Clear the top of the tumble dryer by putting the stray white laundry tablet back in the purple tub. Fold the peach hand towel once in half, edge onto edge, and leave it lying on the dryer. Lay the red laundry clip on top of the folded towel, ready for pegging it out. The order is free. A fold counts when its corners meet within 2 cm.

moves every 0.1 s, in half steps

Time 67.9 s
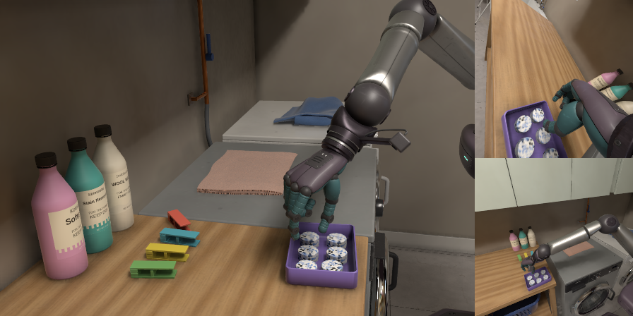C520 R521594421485599495416485447029t515516624i515577625m507544574r490540566l479539559e594517512

R390452517488506538500
R388454519487506540500
R389456519487504540500
R395460520490498539500
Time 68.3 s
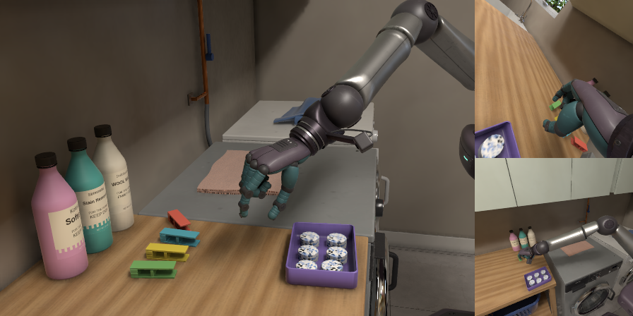C520 R500586424463592488421462452029t515516624i515577625m507544574r490540566l479539559e594518510

R399466521496490538500
R404472526500482537500
R412480530503478535500
R432494530507482524500
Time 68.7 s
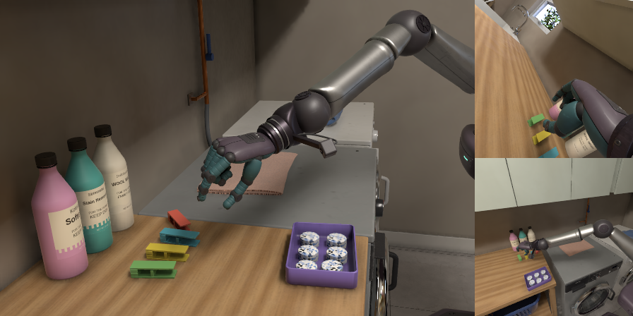C520 R482582428445582484436447444029t515516624i515577625m507544574r490540566l479539559e591524509

R455510527512486513500
R471514522513490507500e517506440
R477510524511492504500e524504427
R476508527513494505500e524510427
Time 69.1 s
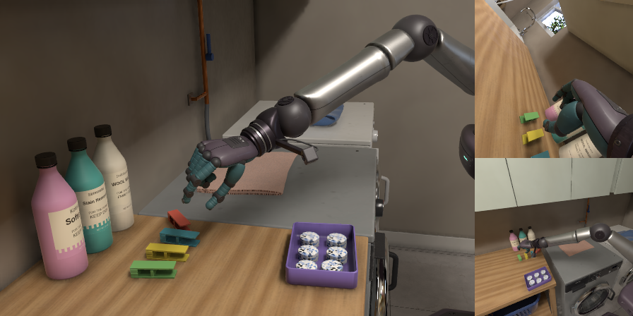C520 R476584432443581486442449436029t515516624i515577625m507544574r490540566l479539559e592526502

R470524543522490503500
R465544560533490501500
R463558578539494498500
R463558588542502497500
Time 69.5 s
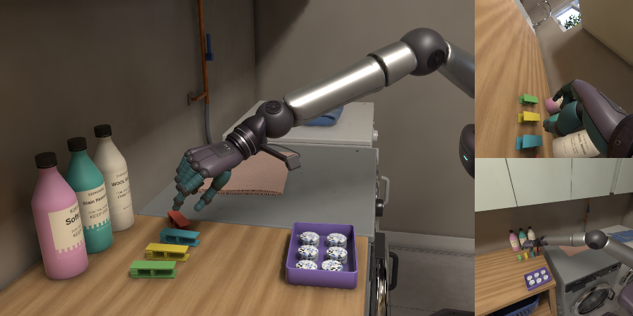C520 R470592443444583499446462425029t515516624i515577625m507544574r490540566l479539559e593532493

R467552597542510497500
R468548600542516497500
R471544598539518498500
R473542595537518498500
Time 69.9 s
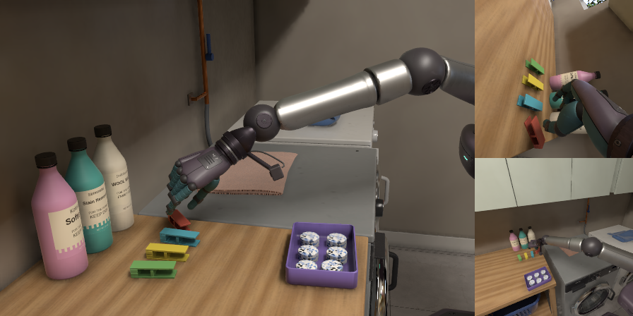C520 R464601461447581524438482423029t515516624i515577625m507544574r490540566l479539559e592542488

R479534579531514499500
R485526562523510499500
R492514537515506499500
hold
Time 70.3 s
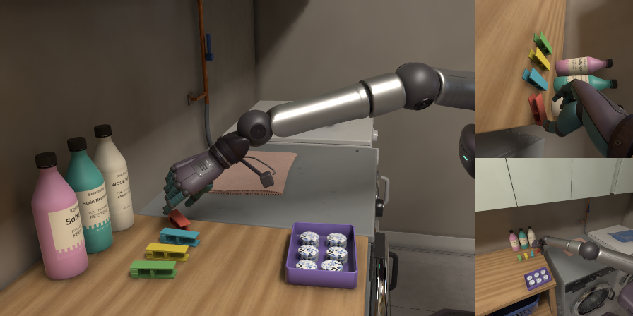C520 R461606471449578538434493425029t515516624i515577625m507544574r490540566l479539559e590550488

hold
hold
hold
R503514503
R501528504
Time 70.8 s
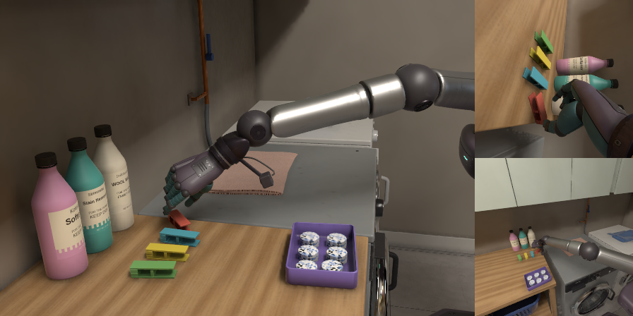C520 R461606471449577538434494425029t515516624i515577625m507544574r490540566l479539559e589550488

R501540504
R501538504
R503524503
hold
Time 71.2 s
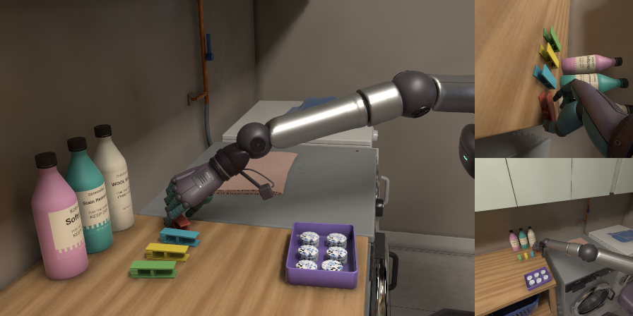C520 R460613472450577538434494425029t515516624i515577625m507544574r490540566l479539559e588554489

R503502503
hold
hold
Rt500505500i500495500
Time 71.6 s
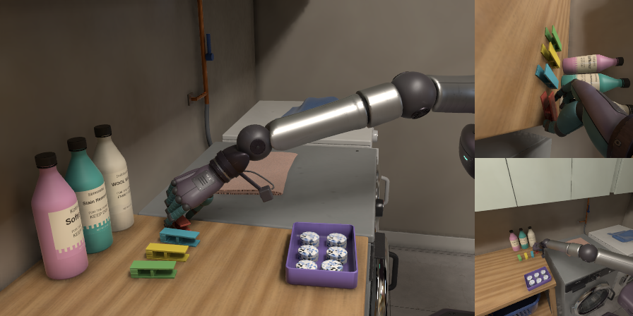C520 R460613472450577538434494425029t515516624i515577625m507544574r490540566l479539559e588554489

hold
Ri500495500
Rt500504500i500495500
Rt500504500i500495500
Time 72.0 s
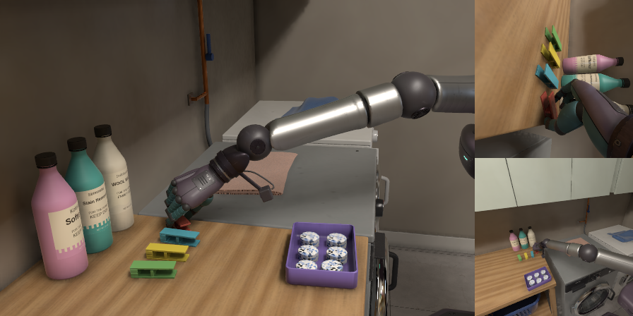C520 R460613472450577538434494425021t515521624i515571625m507544574r490540566l479539559e588554489

Rt500504500i500495500
Rt500504500i500495500
Rt500504500i501495500
Rt500504500i501495500
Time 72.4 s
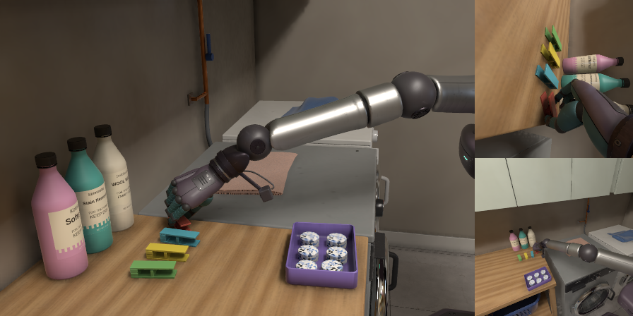C520 R460613472450577538434494425013t515526624i515565626m507544574r490540566l479539559e588554489

Rt500504500i501495500
Rt500501500i500498500
Rt500505498i500495498m500500499r500500499
Rt501509498i501491497m500500497r500500497l500500497
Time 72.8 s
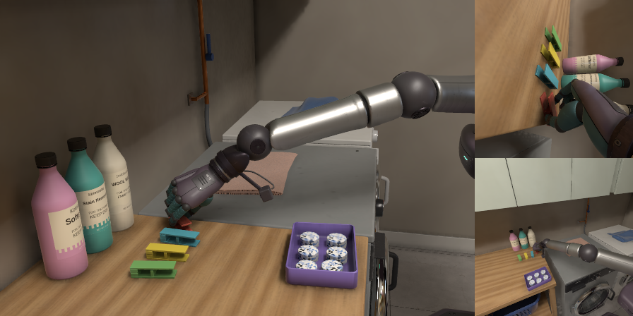C520 R460613472450577538434494425010t515528624i515562625m507544573r490540565l479539559e588554489

Rt501512497i502489496l501500497
R503492503m500500497r500500497
R505472505i501489497m500500497r500500497l501501498
R508448512500502500500i501490497m500500497l500500498
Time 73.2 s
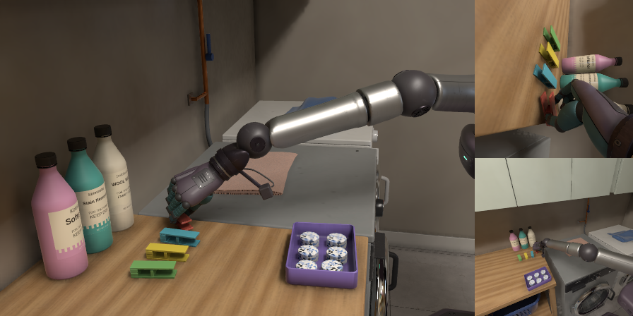C520 R460611472450577538434494425008t515530624i516562625m507544569r490540561l479540555e589553489

R518428532500510500500m500500497r500500497l500500498e520448484
R528418559500518500500m500500497r500500497l500500498e532430476
R539424586500526500500e538424474
R545438604500530500500m500500497r500501498l500501498e540430476
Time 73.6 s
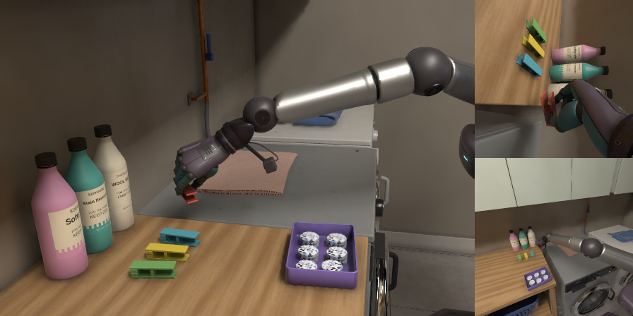C520 R465598483454578543426493433008t515530624i516562625m507544566r491540558l479540553e593542486

R549460615500532500500
R552476620500532500500
R552488622500532500500m500501498r499501499l500501499
R553496624500532500500
